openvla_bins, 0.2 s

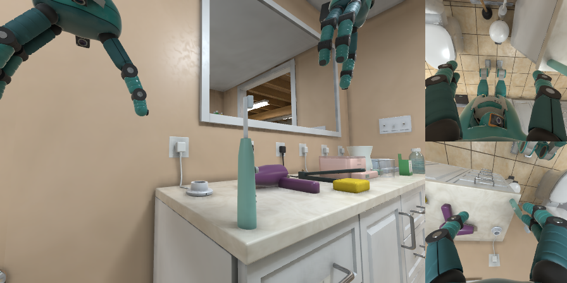R 226 -129 312, -17 99 -1, -70 -12 -70, 94, tips 0 -58 146, 12 53 147, -12 53 147. L -168 -55 218, 0 100 -7, 84 4 54, 126, tips 0 75 145, 12 -74 147, -12 -74 147. Camera 123, 0 -100 7

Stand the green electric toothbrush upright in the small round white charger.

119 146 127 136 109 145 173 128 132 128 128 128 128 128 128 128 128 128 128 128 128 128 255 128 128 128 128 128 128 128 128 128
